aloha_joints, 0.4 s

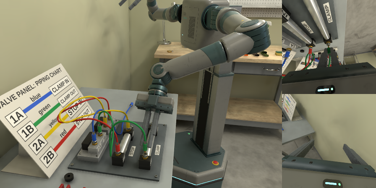R joints 7 82 51 138 -83 94 24, 423 -434 483, 76 14 -64, 30 -94 16, 128. L joints 87 71 -110 94 -142 65 -82, 643 690 101, 42 56 -71, -80 60 0, 13. Torso joints 785. Base. Camera 839 1250 549, -28 -87 -41, -95 30 0
[1.515, 1.245, -1.923, 1.635, -2.473, 1.126, -1.439, 0.10, 0.117, 1.424, 0.895, 2.409, -1.443, 1.645, 0.422, 1.00, 0.785, 0.000, 0.000, 0.000]

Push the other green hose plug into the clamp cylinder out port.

[1.498, 1.238, -1.924, 1.623, -2.482, 1.112, -1.426, 0.00, 0.117, 1.425, 0.894, 2.409, -1.443, 1.644, 0.422, 1.00, 0.785, 0.000, 0.000, 0.000]
